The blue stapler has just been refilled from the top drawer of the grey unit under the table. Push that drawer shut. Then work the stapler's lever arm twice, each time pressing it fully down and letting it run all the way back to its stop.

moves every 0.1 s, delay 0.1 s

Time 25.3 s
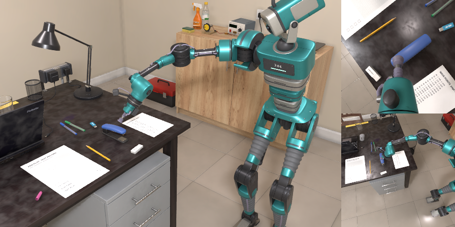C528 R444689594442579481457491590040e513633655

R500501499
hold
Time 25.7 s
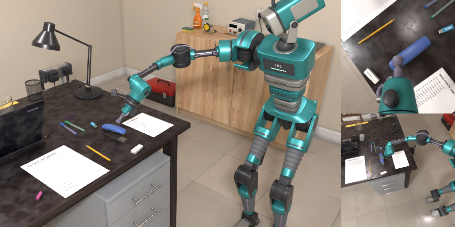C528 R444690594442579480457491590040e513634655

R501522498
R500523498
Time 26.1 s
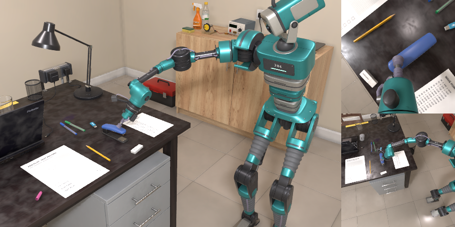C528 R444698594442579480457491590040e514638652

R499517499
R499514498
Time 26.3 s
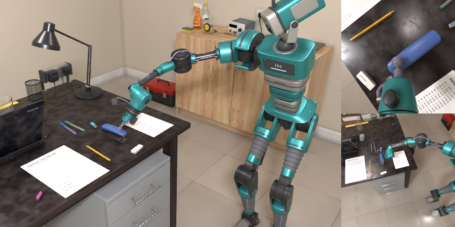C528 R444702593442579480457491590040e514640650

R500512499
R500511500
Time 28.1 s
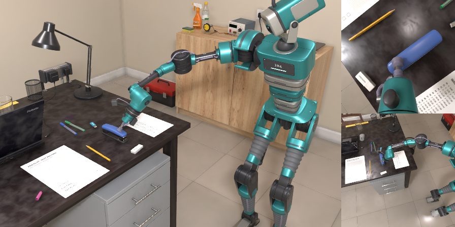C528 R443702593442579480457491590040e514640650

R500512499
R500511500
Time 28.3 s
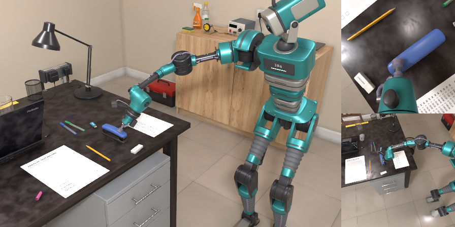C528 R444703593442579480457492590040e515641649

hold
hold
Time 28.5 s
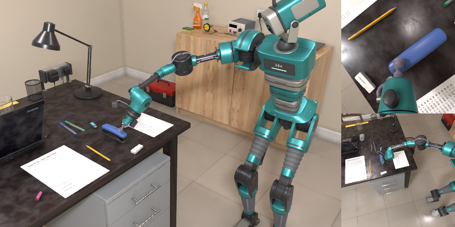C528 R444703592442579480457492590040e515641649

hold
R498502503
R499493504
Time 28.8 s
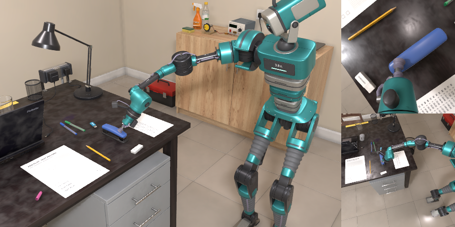C528 R444703592443579480457492590040e514641649

R499482504
R501474503e497483510
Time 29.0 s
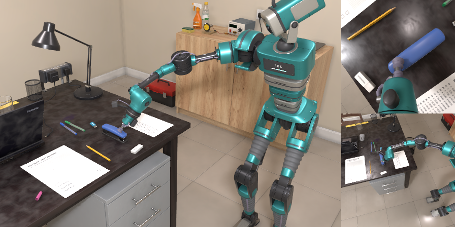C528 R444700593442579481457491590040e514638652

R503469502
R505464502
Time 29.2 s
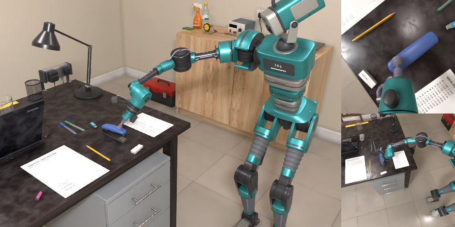C528 R444694594442579481457491590040e513634654

R511462504
R516462505
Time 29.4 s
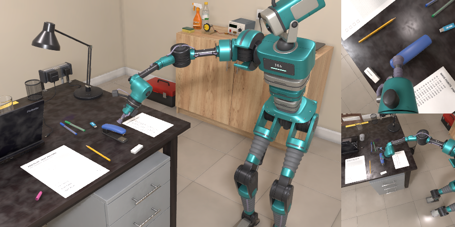C528 R446686594442579480457491590040e513630659

R518465506
R519469507
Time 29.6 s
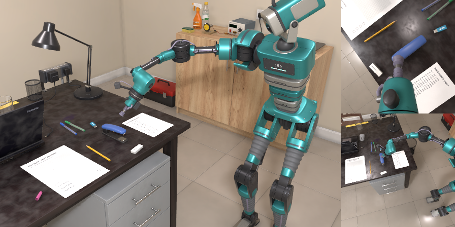C528 R450677596442579480457491590040e514627664

R518475506
R514481505
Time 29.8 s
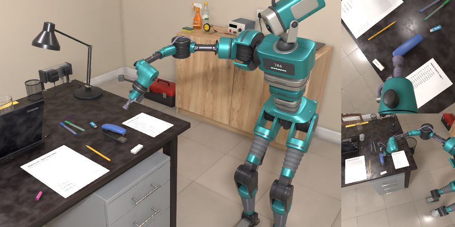C528 R454671597442579480457491590040e514625668

R507490503
hold
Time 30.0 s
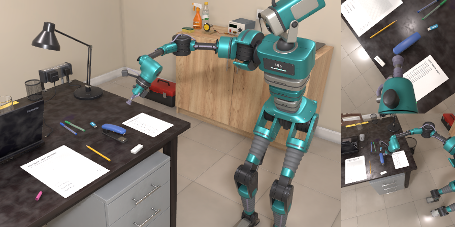C528 R457667598442579480457491590040e515624670

hold
hold
hold
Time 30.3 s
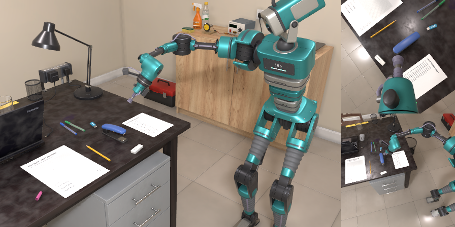C528 R457667598442579480457491590040e515624670

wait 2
R501500500
hold
R500500500
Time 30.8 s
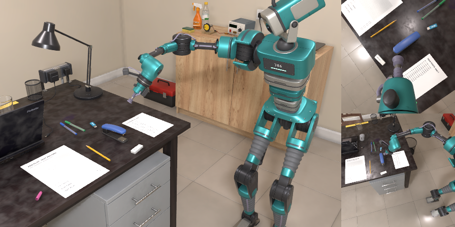C528 R457667598442579480457491590040e515624670

hold
hold
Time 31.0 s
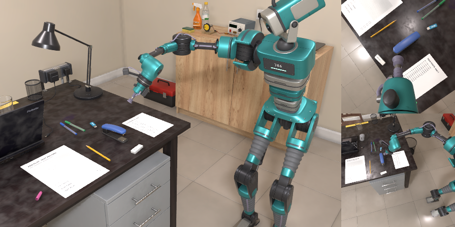C528 R457667598442579480457491590040e515624670

hold
hold
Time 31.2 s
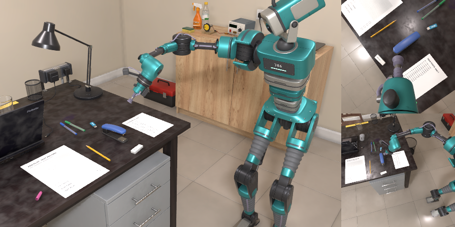C528 R457667598442579480457491590040e515624670

hold
hold
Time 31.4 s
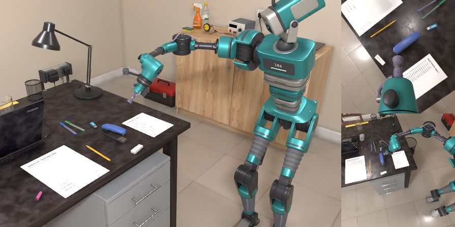C528 R457667598442579480457491590040e515624670

done
